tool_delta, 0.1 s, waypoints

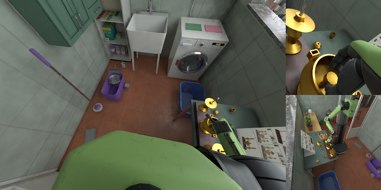R 512 709 140, 4 100 2, 93 -5 36, 38, tips 15 27 122, 24 79 126, 6 82 126, -10 40 66. Base. Camera 887, 0 88 48, 100 0 0

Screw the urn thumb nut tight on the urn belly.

R495504504500500500536t503477499i500500500m501525498r500500500 B500500500
